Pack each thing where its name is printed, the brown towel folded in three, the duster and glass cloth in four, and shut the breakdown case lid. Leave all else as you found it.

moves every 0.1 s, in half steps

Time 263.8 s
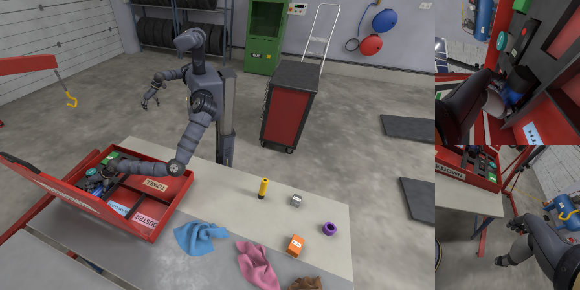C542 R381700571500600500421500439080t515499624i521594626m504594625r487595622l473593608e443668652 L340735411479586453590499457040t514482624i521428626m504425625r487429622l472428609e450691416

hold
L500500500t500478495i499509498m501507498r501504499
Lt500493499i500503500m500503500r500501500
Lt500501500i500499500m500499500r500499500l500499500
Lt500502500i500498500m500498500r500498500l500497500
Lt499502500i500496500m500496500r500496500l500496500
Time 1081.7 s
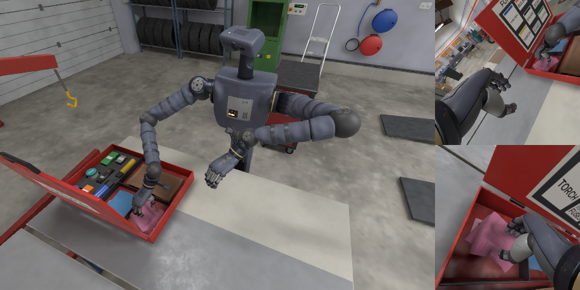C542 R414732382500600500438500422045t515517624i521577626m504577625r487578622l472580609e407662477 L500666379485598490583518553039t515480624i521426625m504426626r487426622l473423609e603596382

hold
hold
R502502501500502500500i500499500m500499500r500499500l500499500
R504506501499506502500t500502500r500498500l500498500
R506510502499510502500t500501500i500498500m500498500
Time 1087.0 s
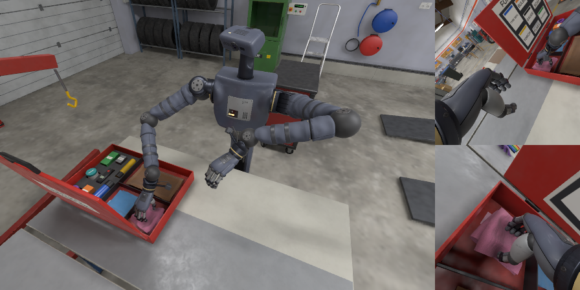C542 R415740381499600499460498408056t515511624i521582625m503581625r487581622l472583609e408663477 L500666379485598490583518553039t515480624i521426625m504426626r487426622l473423609e603596382

R499506502500496500500
Rt500501500i500499500r500498500l500498500
Rt500507500i500497500m501498500r500495500l500495500
Rt501512499i500494500m501497500
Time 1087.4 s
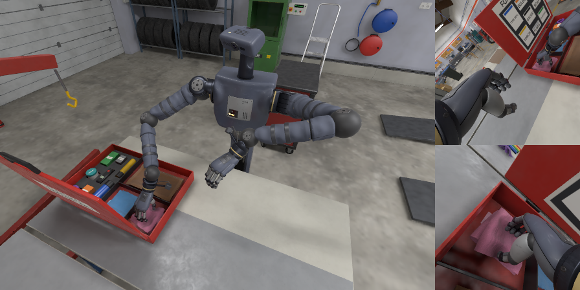C542 R415740381499600499461499408053t515513624i521580625m504581625r487578622l472579609e407662477 L500666379485598490583518553039t515480624i521426625m504426626r487426622l473423609e603596382

Rt501514499i500493500m500496500
Rt501510499m500496500r500497500l501497500
Rt500505500i500496500m500496500r500495500l501495500
Rt500501500m500496500r500494500l500495500
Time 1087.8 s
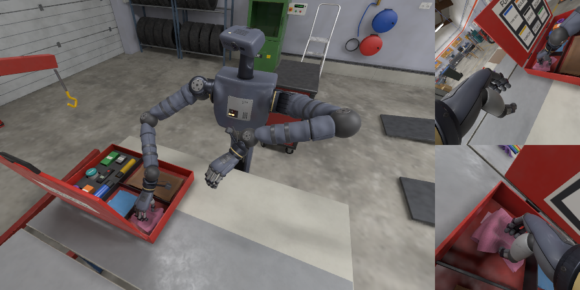C542 R415740381499600499461499408038t516523624i521575626m504576625r487573622l473575609e407662477 L500666379485598490583518553039t515480624i521426625m504426626r487426622l473423609e603596382

Rr500495500l500496500
Rm500498500l500497500
Rt500499500r500498500
hold
Rl500499500
hold
Rt500499501
hold
Rt500498501i500500499m500501501r500501500l500501500
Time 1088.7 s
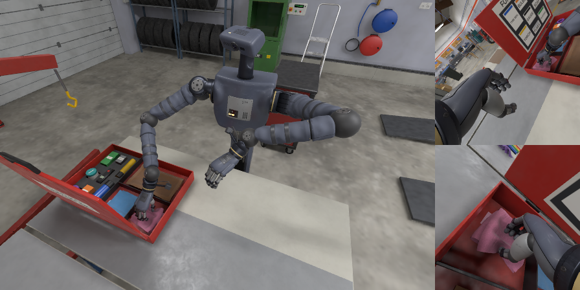C542 R415740381499600499461498408037t515522624i521574626m504574625r487569622l473570609e407662477 L500666379485598490583518553039t515480624i521426625m504426626r487426622l473423609e603596382

Rt499494500i500504500m500505500r500507500l500506501
Rt499488500i500510500m500509500r500512500l500514500
Rt500487500i500511500m500510500r500512500l500515499
Rt500488500m500508500r500511500l500510499
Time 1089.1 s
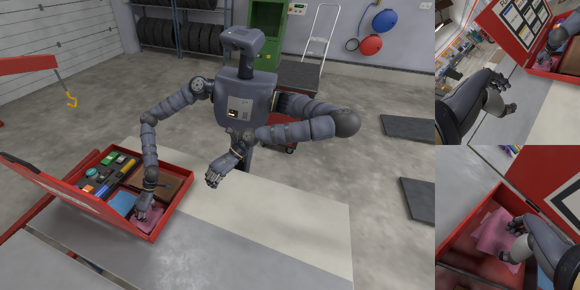C542 R415740381499600499461499408055t515513624i521583625m504583625r487581622l472585609e407662477 L500666379485598490583518553039t515480624i521426625m504426626r487426622l473423609e603596382

Rt500491500m500506500
Rt500493500m500505500
hold
hold
hold
